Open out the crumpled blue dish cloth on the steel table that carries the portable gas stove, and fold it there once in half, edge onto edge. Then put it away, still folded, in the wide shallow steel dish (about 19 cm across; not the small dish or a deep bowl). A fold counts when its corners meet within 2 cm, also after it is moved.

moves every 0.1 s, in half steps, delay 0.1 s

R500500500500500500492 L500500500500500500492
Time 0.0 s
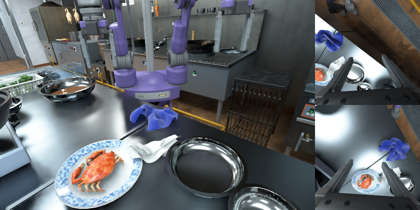C527 R449538399500600500600500505080e442476503 L560529398500600500600500505080e534480497

R506510500 L488506505500504500500
R514528499500500500476 L473516510500512500476
R522550498 L451528520500520500500
R532570497500500500480 L432540528500526500480
R538580497 L422544531500530500500
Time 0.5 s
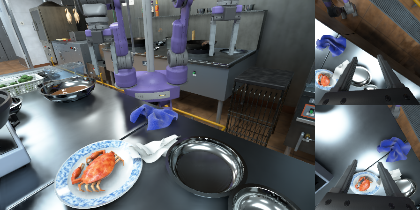C527 R453546399500600500600500505049e442476503 L551534401500600500600500494049e533478501

R538582495500500500482 L422546531500532500482
R538582495 L422546533500532500500
R540582497500500500483 L420546533500532502483
R538580497 L420546533500532502500
R538580497500500498490 L420546531502532500490
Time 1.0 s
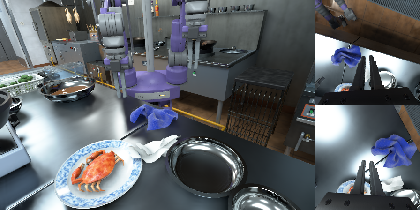C527 R463570398499600500600501505008e444478497 L529547410500600499593500464008e530475513

R534570497 L432540526502528500500
R526552496 L448530520500520502500
R516532499 L469518515500512502500
hold
hold
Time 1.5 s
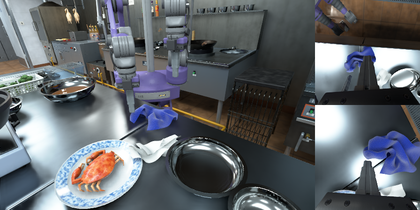C527 R470584398500600500600500505000e447481490 L515555416500600500584500446000e531474517

hold
hold
R500516500 L492504501500508500500
R500532500 L484508503500518500500
R500540498 L478512506500524500500
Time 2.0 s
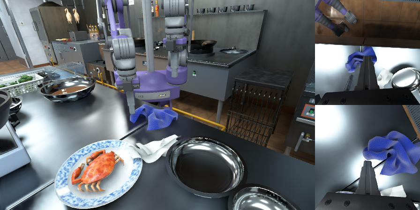C527 R470587398500600500600500505000e447481489 L514556416500600500582500443000e531474517

R500542500 L474512506500526500500
R502538500 L474512506500528500500
R500528500 L476514506500528500500
R500520500 L478512506500524500500
R500516500 L482508505500520500500
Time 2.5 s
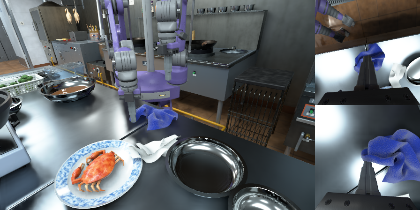C527 R470596397500600500600500505000e448483484 L508559418500600500565500424000e531474517

L490506503
hold
hold
hold
R490510501 L490504503500506500500
R476508504 L480508506500512500500
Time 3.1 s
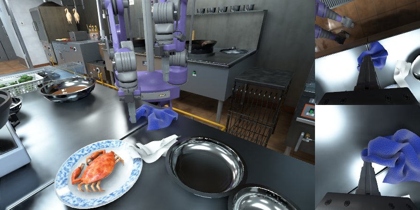C527 R470596397500600500600500505000e448484484 L506560418500600500560500420000e531474516

R454506508500504500500 L468514507500516500500
R439506509500510502500 L461520509500522500500
R431506512500512502500 L457524512500524500500
R427506512500514500500 L457524512500524500500
R427506512500516500500 L457524510500524500500
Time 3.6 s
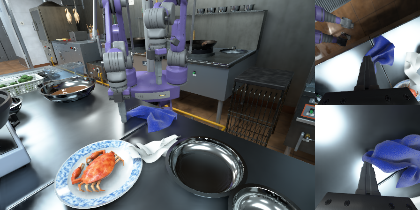C527 R458596400500600500600500499000e445482486 L497565421500600500545500411000e531475515

R427506512500516500500 L457524510502524500500
R425506512500516502500 L457524512502526500500
R425506512500516502500 L457524512500526502500
R425506512500516500500 L455524512500524502500
R425506512500516500500 L455524510500524500500
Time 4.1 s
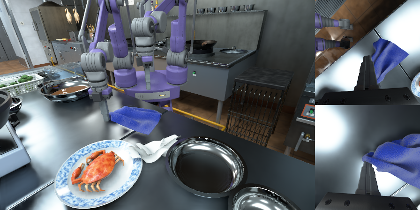C527 R439596403500600500599500484000e441481490 L485572424500600500522500402000e529475511

R425506512500518502500 L457524510500524500500
R427506514500518502500 L457524512500524500500
R427506514500516502500 L455524512500524500500
R427506512500514502500 L457522510500524500500
R441506509500512500500 L466518507500520500500
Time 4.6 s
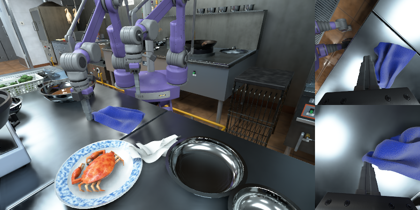C527 R419596406500600500595500469000e438480490 L473578427500600500499500400000e526477506

R456506508500510500500 L476514506500514502500
R476506504 L488508503
L496502500
R496506500
hold
hold
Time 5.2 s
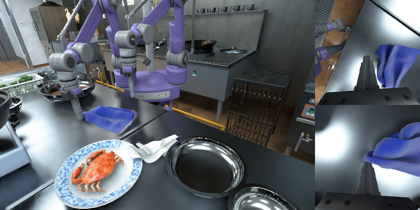C527 R409596408500600500593500463000e436480490 L467581429500600500488500401000e524477504

L492516479
L484534457
L479546442
L479552438
L486548455
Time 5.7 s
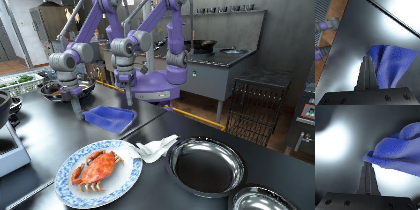C527 R409596408500600500593500463000e436480490 L464589419500600500488500401000e518481496

L494540480500502500500
L502526496500506500500
L508512499500510500500
R496506498 L522506500500520500500
R494506499 L534506503500528500500
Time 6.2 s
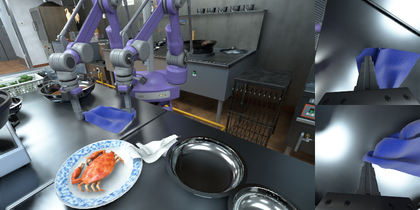C527 R409596408500600500593500463000e436480490 L464596415500600500481500402000e514485488

R492506499 L539506505500534500500
R492506499 L541506505500536498500
R492506499 L540506503500536498500
R492506499 L541506505500536500500
R494506499 L541506505500536500500
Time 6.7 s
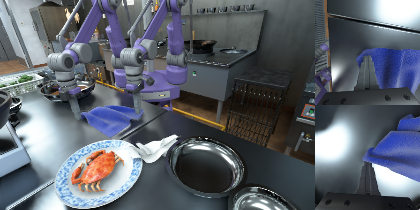C527 R408596408500600500593500463000e436481490 L474596416500600500451500413000e518483491

R494506497 L539506505500534500500
R494506497 L534506503500530500500
R494506499 L528506502500524498500
L516506501500512498500
hold
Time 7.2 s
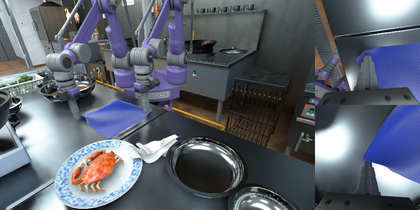C527 R407596408500600500593500463000e436481489 L483596417500600500430500429000e521481494

hold
L502506500
hold
hold
hold
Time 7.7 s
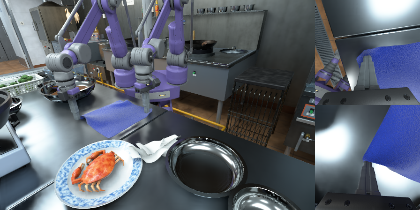C527 R407596408500600500593500462000e436481489 L483596417500600500429500429000e522481495

L502506500
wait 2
R498496500 L502496498
R500482502500496502510 L500482498500500500510
R507470509500486500508 L495470492500500500508
R516464519500476500511 L491464485500500500511
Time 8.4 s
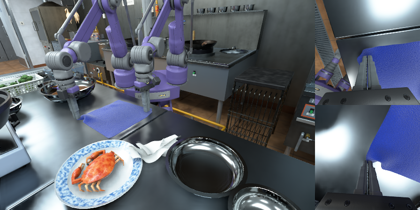C527 R407594408500600500594500465009e436480491 L483594416500600500429500429009e522480495

R520466524500468500500 L486466479
R522468524500464500512 L486468477500498500508
R522470526500464500500 L486470475
R522470526500464500506 L486472475500500500505
R522472526500462500500 L484472477500500500500
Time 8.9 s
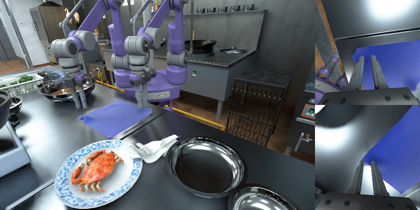C527 R412585415500600500600500496024e440477501 L479585410500600500430500429025e522481495

R522476526500462500508 L484474477500498500509
R522482526500464500500 L484482475
R524488526500464500507 L484488475498498500507
R522492526500464500500 L486492475
R522492526502462500507 L486494477500500500507
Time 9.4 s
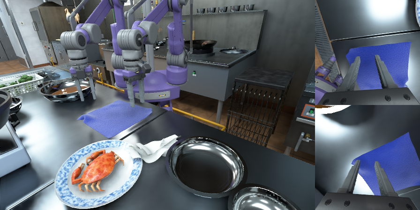C527 R419579422500600500595500532040e443474512 L475579404500600500431500428041e519482491

R522494526502462500500 L484494475500498500500
R522494524500464500507 L484492475500498500507
R522492526500464500500 L486492475
R522492526500464500504 L486494477500498500503
R520496522500470500500 L486496481
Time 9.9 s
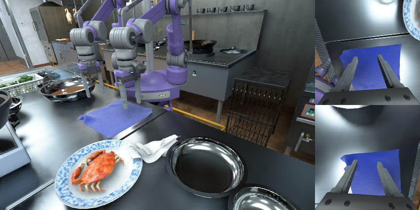C527 R425577430500600500578500563058e445474521 L471577397500600500432500427058e516485486

R513498515500478500500 L491496487
R507498507500488498500 L495498492
hold
L500500498
R500500500
R500502500 L500502500
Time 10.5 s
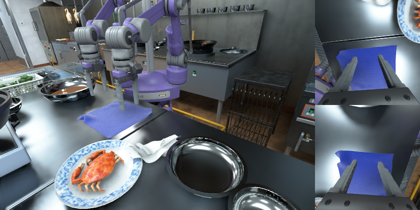C527 R427576432500600500568500573058e445474526 L469576394500600500432500426058e515487484

R500524494500496500500 L500524502500496500500
R495554486500490500500 L498554504500492500500
R492574481500490500500 L498576504500490500500
R492582481500490500500 L498582504500488500500
R497564488500492500500 L498564504
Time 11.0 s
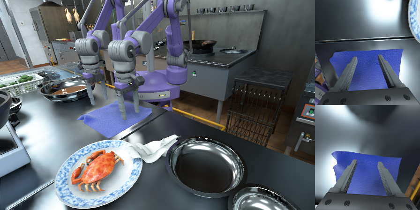C527 R426589429500600500563500577058e444474517 L469589395500600500437500422058e514489481

R500540496500496502492 L498540502500498500492
R500518500 L500518500
R498506498500500500481 L500506498500500500481
R498506496
R498504496500500500490 L498506496500500500490
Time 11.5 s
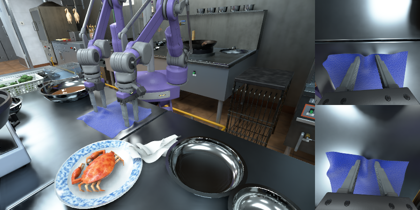C527 R426596428500600500561500579039e442475508 L469596395500600500439500421039e512491478

R498504496 L496506494500500500490
R498506496500500500490 L496506494500500500490
R496506494500500500490
R496506494500502500491 L498504496500500500490
L496504494500500500490
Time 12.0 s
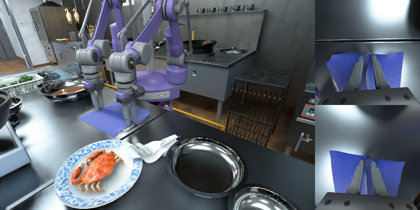C527 R425596427500600500561500579013e442475507 L468596395500600500439500421016e512492478

R498506496500500500495 L496506494500500500494
R496506494
L498504494
L496504494500500500495
R498506496
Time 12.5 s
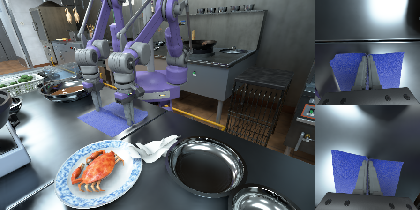C527 R425596427500600500561500579004e442475507 L468596394500600500439500421003e511492477

L498506496
R498506496
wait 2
R496490494494500504500 L496490494494500504500
R491472491487500509500 L493472491487500509500
R491450489479500516495 L491450489479500516500
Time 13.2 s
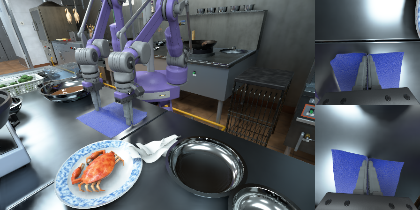C527 R424595425498600497561504579003e442475508 L467595393498600497439497421003e512492478

R489436487476500520500 L489434487476500520500
R489434487474500520500 L489434487474500520500
R489440485472500520500 L489442487472500520500
R491444487472500520500 L491444487472500522500
R491446489474500520500 L491444489474500522500
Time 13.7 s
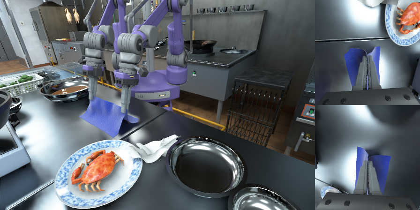C527 R421578422480594474558533575002e444474528 L464578389480594474442467425003e519483490

R491446487474500522500 L491444489474500520500
R489444487472500522500 L491444487472500520500
R489444489472500520500 L491444487472500522500
R491446491474500520500 L491446489474500522500
R493456491479500518500 L493456493479500516500
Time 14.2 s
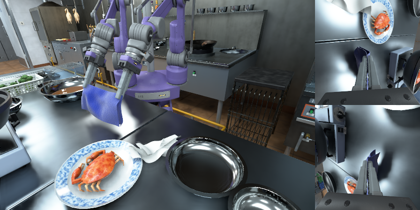C527 R419563419463579451548561563002e442477545 L461562386462579451452438438003e526477503

R495468492485500511500 L494470495485500511500
R498484496491500507500 L496484496491500507500
hold
hold
hold
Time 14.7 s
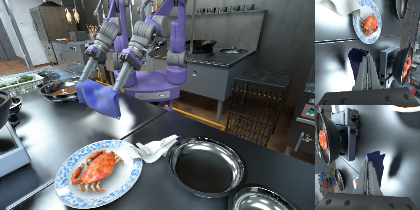C527 R418557418457571444543571556002e440478550 L460557385457571444457429444003e528476508

hold
hold
hold
R504512506506500496500 L504514506506500496500
R511528513513500489500 L511528513513500491500
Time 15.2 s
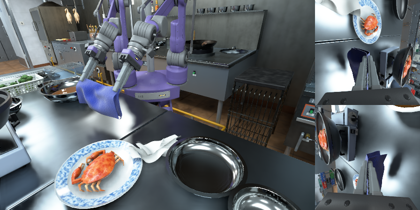C527 R418557418457571444543570557002e440478550 L461557385457571444456430444003e528476508

R516544521521500484500 L518544521521500484500
R522556528526500480500 L522556528526500480500
R527562534528500478500 L525560532528500478500
R527562536528500478500 L527562536530500477500
R529562538530500477500 L529562538530500477500
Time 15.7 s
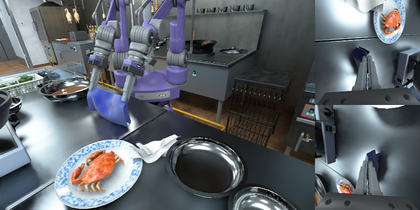C527 R424571425471588462554548569002e442477545 L466571392471588462446452431003e526477503

R531560540530500477500 L531562540530500477500
R534560541530500477500 L534560541530500475500
R534558543530500477500 L534558543528500476500
R532554542528500478500 L532554542526500480500
R527548538524500480500 L529548538525500482500
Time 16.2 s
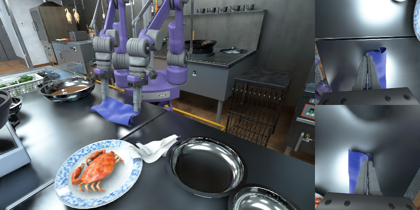C527 R433588436491599488560515578002e443474533 L475588404491599488440485422002e522480495

R522536528517500487500 L522536528519500486500
R513522517511500493500 L513524517511500491500
R507510509506500496500 L507512509506500496500
hold
hold
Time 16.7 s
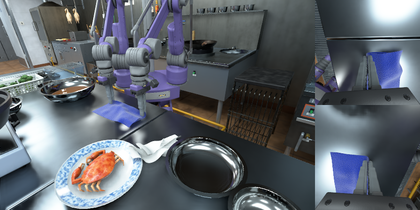C527 R437595442500600500561500579002e443474524 L479595409500600500439500421002e519483490

hold
R500500500502500500510 L502500500500500500510
R502500502500500500524 L502498502500500500524
R502498502 L502496502
R502496504500500500526 L502496504500500500530
R502494504 L502496504
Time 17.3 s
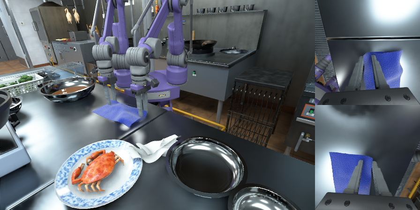C527 R437595442500600500561500579026e443474525 L480595409500600500439500421026e519483490

R502490504500500500511 L502492502500500500511
R502474502 L502474502
R500456500 L500456500
R498452498 L498450500
R498456498 L498456498
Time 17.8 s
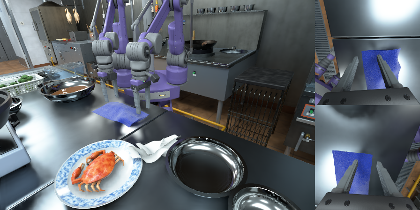C527 R438589443500600500561500579052e443474531 L480589410500600500439500421052e521481493

R500474498 L500474498
hold
hold
hold
R501530508500498500485 L509532507500498500485
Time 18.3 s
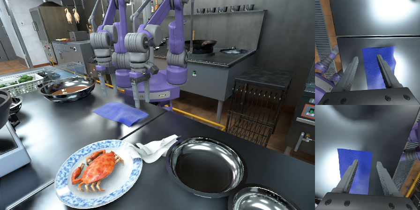C527 R437583443500600500561500579052e443475535 L480583410500600500439500421052e522480496

R503560514500496500480 L515560515500496500480
R505564512 L513562513
R503552508500498500479 L509552507500498500480
R500530502 L504532504
R498510498500500500491 L500512500502500500492
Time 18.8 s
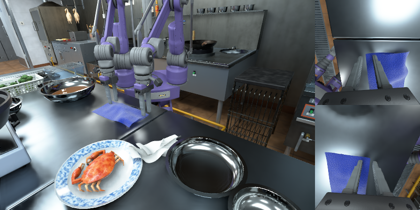C527 R438596445500600500559500581028e443474527 L483596412499600499441499419028e521482492

R498508496 L498504496
R498508496502500500490 L496504494500500498492
R496506494502500500491 L495504492
R496508494502500500494 L496504494502500500494
R495508492 L495504492502500500494
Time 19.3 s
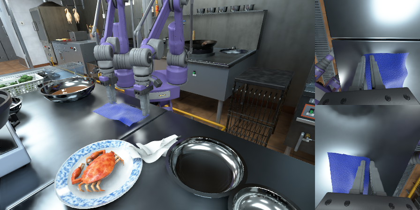C527 R437596444499600500559501581012e443474526 L482596411500600499441499419005e520482491

R493508493500500498494 L495504492
R493510493500500498495 L495504492
R496508494 L496502494
R496508496 L496500496
R498506496
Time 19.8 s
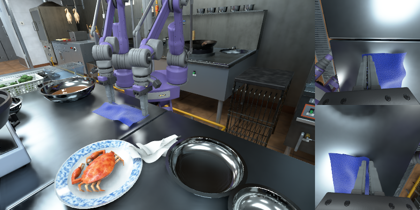C527 R437595443500600500559500581007e443474525 L481596410500600500441500419001e520483490

L498498498
hold
hold
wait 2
R498498498500500500503 L500494498500500500507
R496488496500498500515 L498486496500502500516
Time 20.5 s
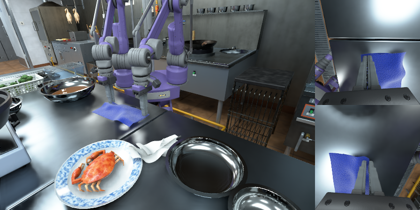C527 R437595443500600500559500581006e443474525 L481596410500600500441500419001e520483490

R491482493500490500500 L493478491500510500500
R487474485500480500515 L487474483500520500524
R482474477500474500500 L482476477500528500500
R480478474500470500506 L480478472500532500507
R480480472500468500500 L479480470500532500500
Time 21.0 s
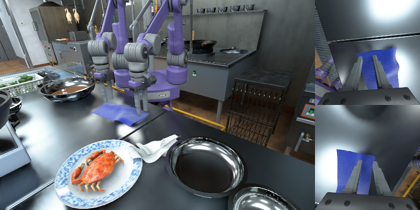C527 R434589440500600500548500588029e444474526 L478590407500600500430500428028e519483490

R480484472500468500507 L480482472500532500507
R478490474500468500500 L480488472500532500500
R478496474500468500505 L480494472498532500505
R478498474500468500500 L478498472498532500500
R480498474500468500508 L478498472500534500508
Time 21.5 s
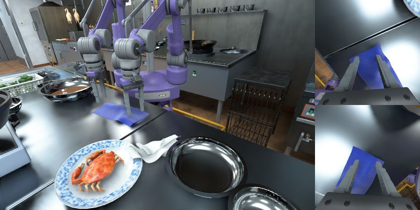C527 R428586432500600500518500598047e444474520 L473586399500600500412500453047e516486485

R480498474500468502500 L478496472500534500500
R478498474500470502500 L480498472500532502500
R482498477500476500500 L484498477500524502500
R489500485500482500500 L489500485500516500500
R495500492498490500500 L493500493500510500500
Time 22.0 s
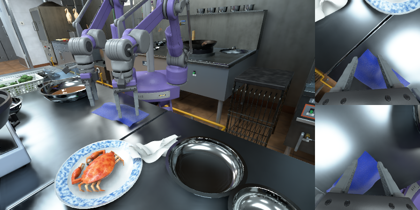C527 R422585425500600501490499599055e443474512 L467585391500600500402500481055e512491479

R498500498
R500500500500500500500
R500500500
R500504500 L502504500
R500530494 L506530503
